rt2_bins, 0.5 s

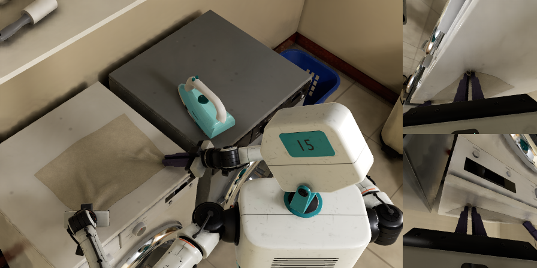R 440 348 18, 33 77 -55, -92 40 0, 11. L 225 589 18, 58 2 -81, -4 100 0, 9. Camera -664 366 1567, 62 -7 -78, -3 -100 7

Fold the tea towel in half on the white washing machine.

0 123 132 128 128 126 128 245 131 125 128 128 127 128 247
